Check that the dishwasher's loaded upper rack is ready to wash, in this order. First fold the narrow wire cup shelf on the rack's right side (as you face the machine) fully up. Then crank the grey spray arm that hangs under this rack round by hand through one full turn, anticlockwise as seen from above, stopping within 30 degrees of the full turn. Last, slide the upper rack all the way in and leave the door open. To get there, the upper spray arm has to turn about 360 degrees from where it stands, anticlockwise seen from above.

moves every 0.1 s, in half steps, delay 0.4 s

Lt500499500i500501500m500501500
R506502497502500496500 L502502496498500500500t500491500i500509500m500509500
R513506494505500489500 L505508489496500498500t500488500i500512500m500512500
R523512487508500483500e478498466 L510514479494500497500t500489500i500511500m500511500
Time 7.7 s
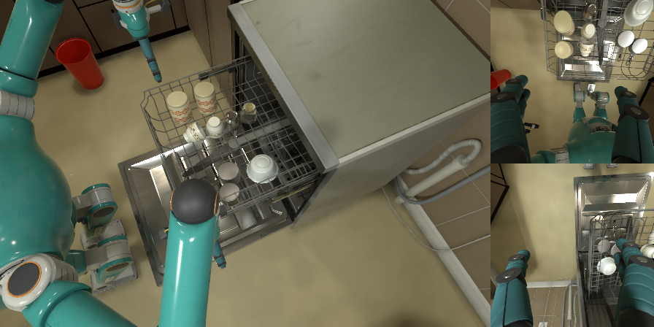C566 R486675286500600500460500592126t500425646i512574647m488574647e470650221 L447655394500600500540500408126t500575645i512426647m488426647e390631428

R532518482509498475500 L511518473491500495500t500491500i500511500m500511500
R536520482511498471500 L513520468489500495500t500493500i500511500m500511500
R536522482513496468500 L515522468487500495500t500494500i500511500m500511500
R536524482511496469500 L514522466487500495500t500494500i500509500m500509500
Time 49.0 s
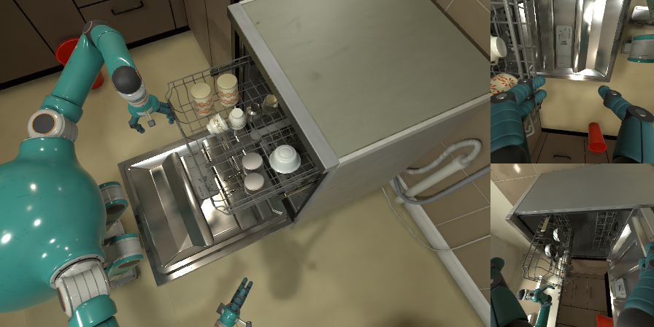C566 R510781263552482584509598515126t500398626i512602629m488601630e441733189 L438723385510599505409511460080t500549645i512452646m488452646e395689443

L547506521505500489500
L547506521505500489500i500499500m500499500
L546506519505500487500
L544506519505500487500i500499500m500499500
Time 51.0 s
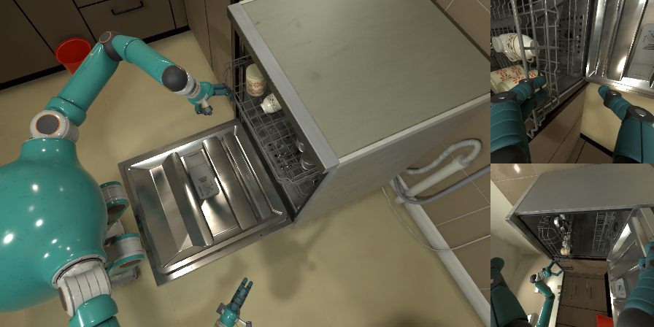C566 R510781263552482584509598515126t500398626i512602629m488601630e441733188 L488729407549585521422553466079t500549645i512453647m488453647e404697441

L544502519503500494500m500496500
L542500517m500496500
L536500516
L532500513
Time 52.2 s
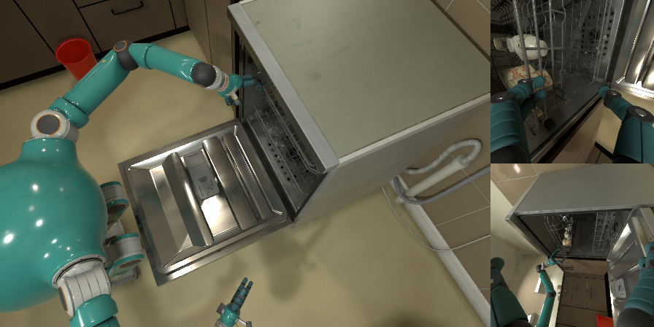C566 R510781263552482584509598515126t500398626i512602629m488601630e441733188 L513730418558577526429564470080t500549645i512452647m488452647e413701435

L502500500
L506498501500500498500i500499500
L510496501
L512498503m500498500
L515498504
L515500506
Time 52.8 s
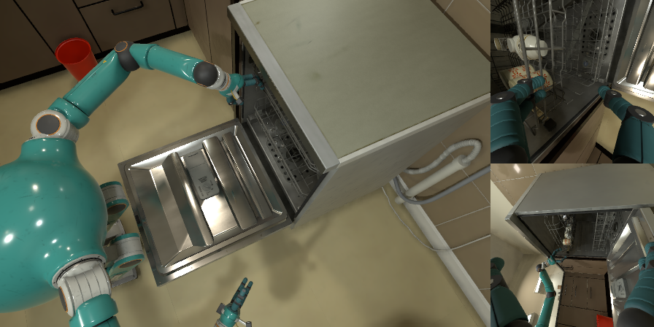C566 R510781263552482584509598515126t500398626i512602629m488601630e441733188 L514730418559577526430564469080t500549645i512452647m488452647e414701435

L515500504i500498500
L513500505
L511500505
L511500505
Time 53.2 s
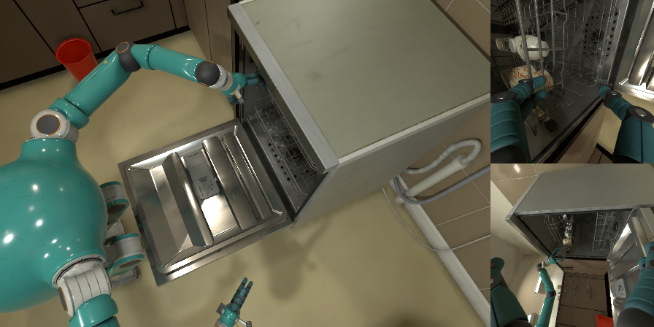C566 R510781263552482584509598515126t500398626i512602629m488601630e441733188 L516729419559576526430565469079t500549645i512453647m488453647e415701434

L508500503
hold
hold
L506504503m500496500
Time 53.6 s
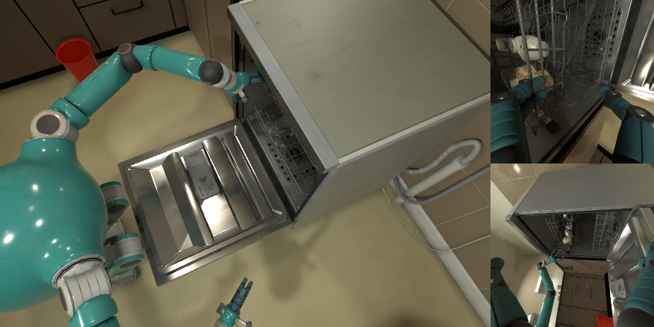C566 R510781263552482584509598515126t500398626i512602629m488601630e441733188 L519729420559576526430565470079t500549645i512453647m488453647e417701432

L511504505498502502500i500496500
L513506507
L515506508m500493500
L517508508i500491499m500491499
L519510510i500489499m500488499
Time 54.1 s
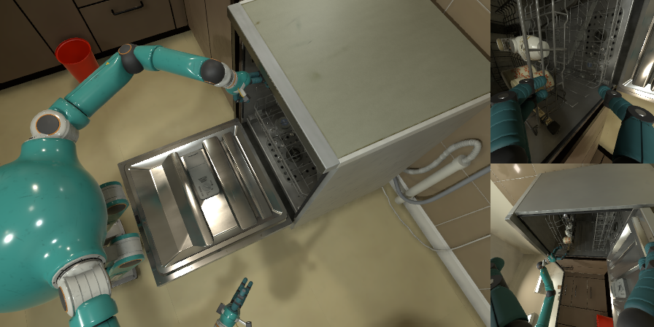C566 R510781263552482584509598515126t500398626i512602629m488601630e441733188 L520729420560576526430565470078t500549645i512454647m488454647e417701432

L519512510i500486499m500485499
L519512510i500483500m500482500
Li500481500m500480500
Li500479500m500478500
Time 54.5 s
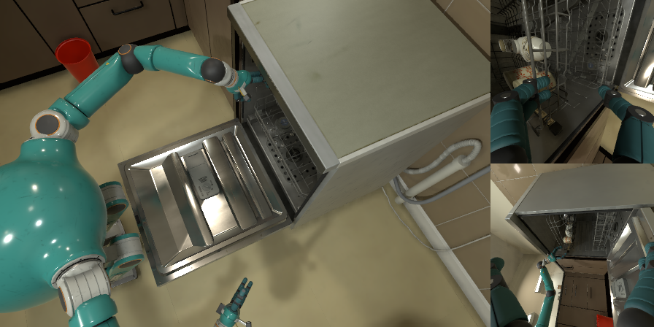C566 R510781263552482584509598515126t500398626i512602629m488601630e441733188 L521728421560575525431566470072t500549645i512460647m488460646e418701432

Li500477500m500476500
Li500475499m500474499
Li500474499m500473499
Li500473498m500472498
Li500472498m500471498
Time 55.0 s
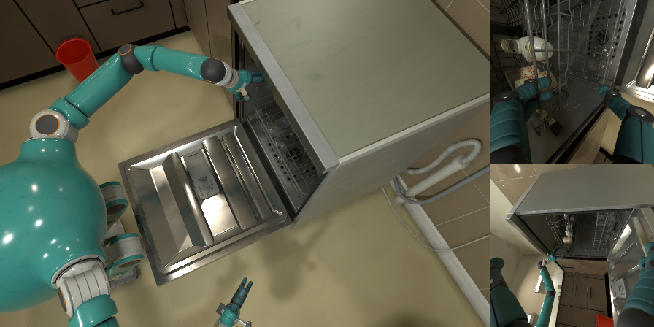C566 R510781263552482584509598515126t500398626i512602629m488601630e441733188 L521728421561575526431566470071t500549645i512461646m488462646e418702432

Li500471497m500470497
Li500470496m500469496
Li500470496m500469496
L519510510497500508500i500469495m500468495
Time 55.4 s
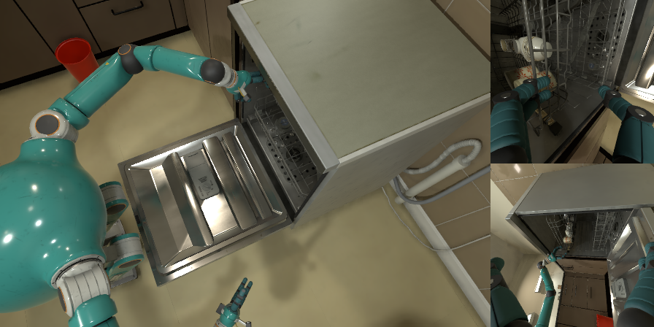C566 R510780263552482584509598515126t500398626i512602629m488601630e441733188 L521729420561575526432566470073t500549645i512459647m488459647e417702432

L513512509497500512500i500469495m500467495
L505512506497500512500i500469494m500468494
L496508502
L483502496i500477495
L471494489497498506500i500483496m500482495
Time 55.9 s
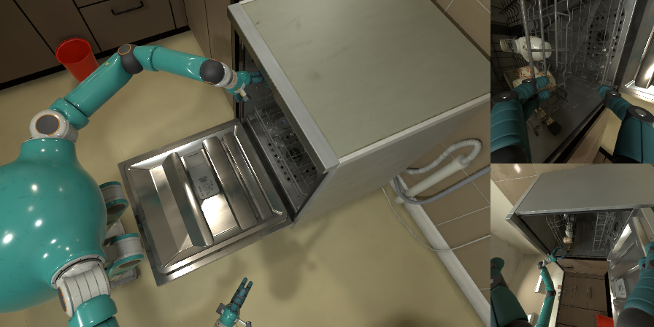C566 R510781263552482584509598515126t500398626i512602629m488601630e441733188 L520729420561575526431566470078t500549645i512454647m488455647e417702432

R500500500 L458490483i500492498m500490497
L451496477i500505501m500502500
L460502482i500520503m500519503
L479500492i500522503m500523504
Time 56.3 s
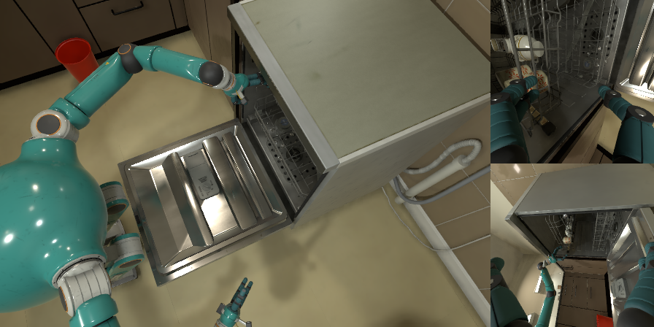C566 R510781263552482584509598515126t500398626i512602629m488601630e441733188 L517732419558577526429563470095t500549645i512437645m488438646e416702433

Lt500499500i500517502m500519503
hold
hold
hold
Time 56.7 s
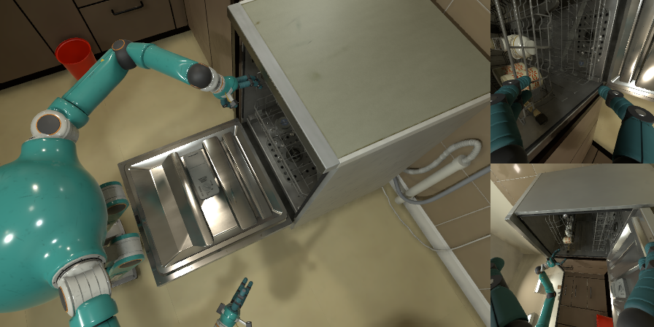C566 R510781263552482584509598515126t500398626i512602629m488601630e441733188 L508730415557578525428562469098t500549645i512435644m488433644e411701437

Lt500501500
Lt500501500e506518499
Le510536497
Le511544495
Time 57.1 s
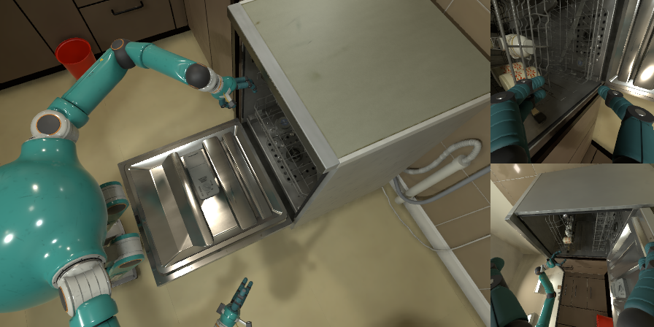C566 R510781263552482584509598515126t500398626i512602629m488601630e441733188 L507730415556579525428562468080t500548645i512452646m488451647e411701437

L500500500e511544493
Le513544491
Le513544489
Le515544486
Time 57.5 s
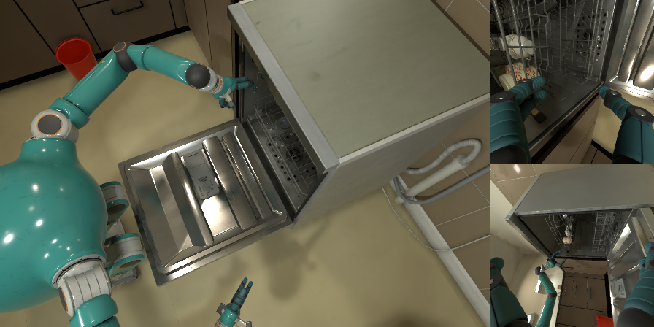C566 R510781263552482584509598515126t500398626i512602629m488601630e441733188 L507730415556579525428562468080t500549646i512452646m488452647e413707436

Lt500504500i500496500m500497500e512542485
L489498495502504498500t500512500i500488500m500488500
L475496491502510496500t500520500i500483500m500480500
L458490485501514494500t500520500i500479500m500481500e466512524
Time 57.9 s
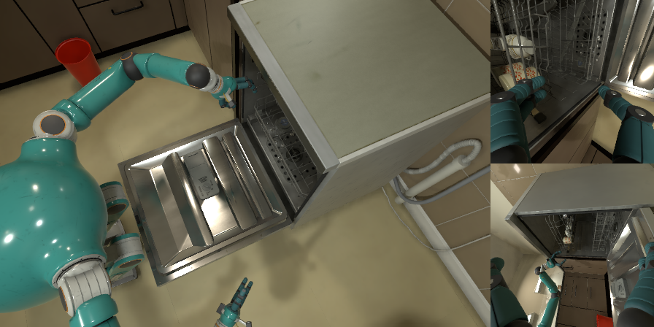C566 R510781263552482584509598515126t500398626i512602629m488601630e441733188 L507730415556579525428562468080t500549646i512452646m488452647e416717433

L448488482501520492500t500514500
L446486482501522492500i500490499m500492499
L446484484501524492500t500505500i500497500
L450484485501524492500t500502500m500497500
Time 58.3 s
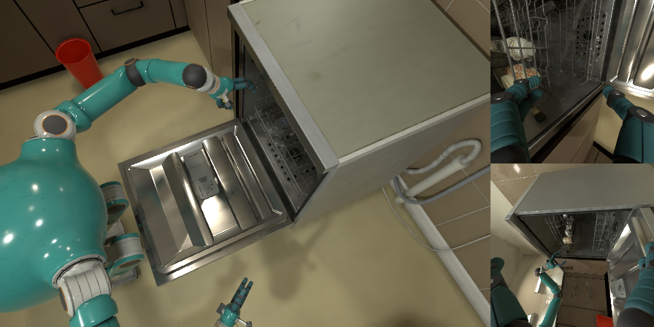C566 R510781263552482584509598515126t500398626i512602629m488601630e441733188 L504730414559578523428563471100t500559646i512442647m488442647e414720434

L450484487499524492500
L453484489499526492500
L455482493499526492500
L457482493499526492500
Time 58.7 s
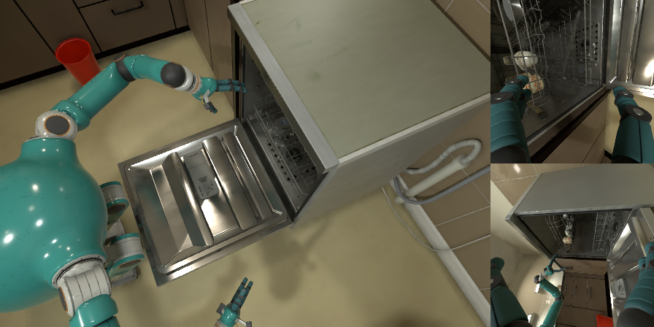C566 R510781263552482584509598515126t500398626i512602629m488601630e441733188 L493726410567573514429568484126t500574646i512426646m488427646e403722441

L459482494499528492500
L459480496499528492500e441500515
L464480498499526492500
L464480498499526492500
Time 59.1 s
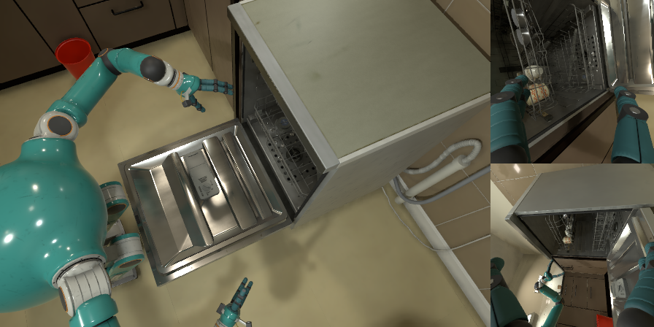C566 R510781263552482584509598515126t500398626i512602629m488601630e441733188 L482722407573568501432573497126t500575646i512426647m488426647e390721447

L466480498499528492500
L470482497499526492500
L476484501499520494500
L482488500498514496500e502532496
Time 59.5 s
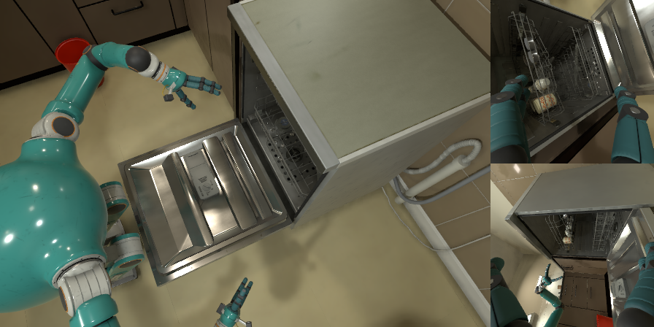C566 R510781263552482584509598515126t500398626i512602629m488601630e441733188 L473717406576563483438578512126t500575646i512426647m488426647e374720451

L488494499498510498500e521548490
L494500501500506498500
hold
hold
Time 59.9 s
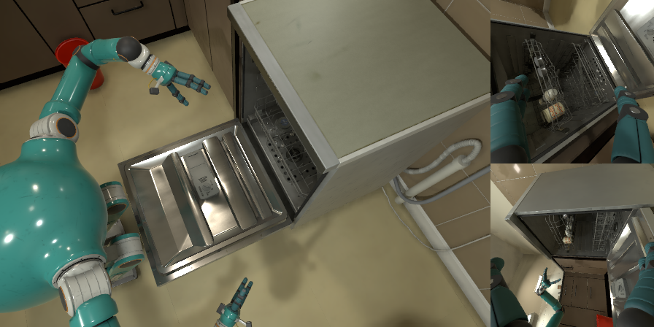C566 R510781263552482584509598515126t500398626i512602629m488601630e441733188 L467714405575559471445581522126t500575646i512426647m488426647e369722451

hold
hold
hold
L500498500
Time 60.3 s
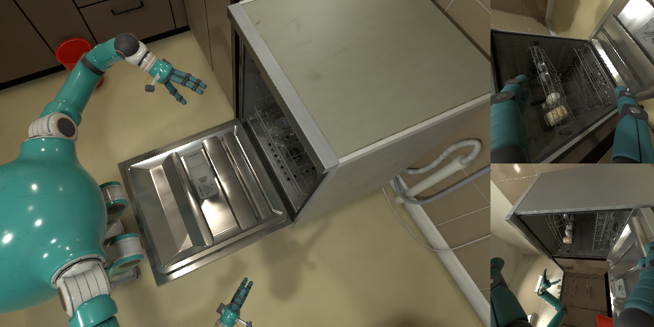C566 R510781263552482584509598515126t500398626i512602629m488601630e441733189 L465713405575557466448582524126t500575646i512426647m488426647e371729449

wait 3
L500498500e527528491
hold
L502500500498500502500
hold
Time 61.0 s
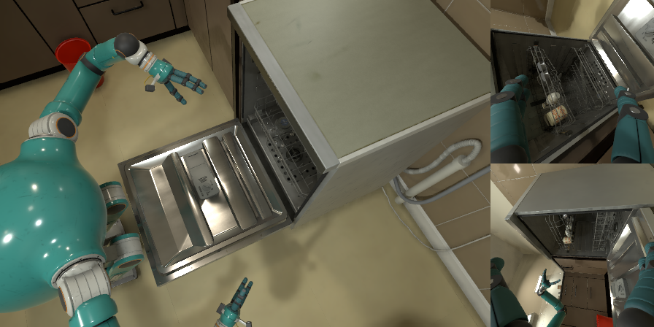C566 R510781263552482584509598515126t500398626i512602629m488601630e441733188 L465713405575558466448582524126t500575646i512426647m488426647e371728450

L500500500500500500500
hold
hold
hold
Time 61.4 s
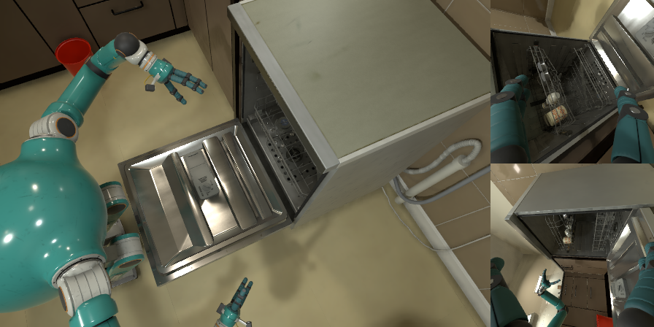C566 R510781263552482584509598515126t500398626i512602629m488601630e441733188 L465712405574558466447582523126t500575646i512426647m488426647e375732448

hold
hold
hold
hold
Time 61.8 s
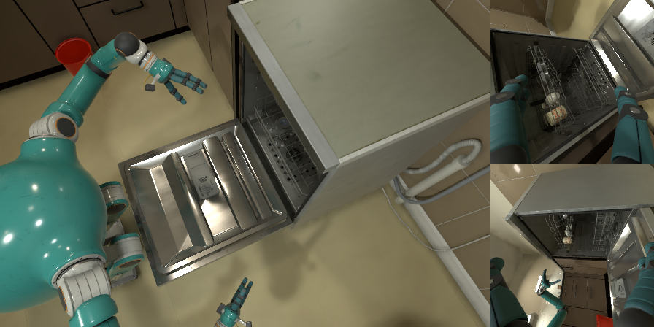C566 R510781263552482584509598515126t500398626i512602629m488601630e441733188 L465712405574558466447582523126t500575646i512426647m488426647e374732448

hold
hold
hold
hold
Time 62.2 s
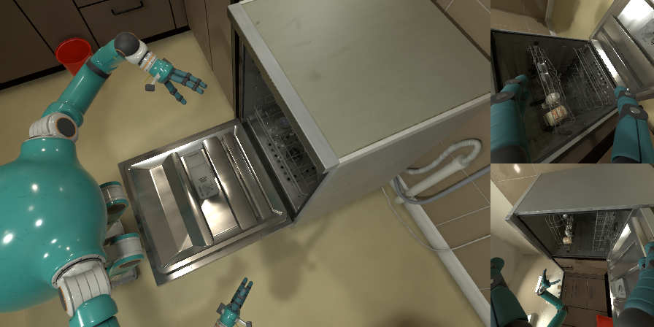C566 R510781263552482584509598515126t500398626i512602629m488601630e441733188 L465712405574558466447582523126t500575646i512426647m488426647e374732448

done
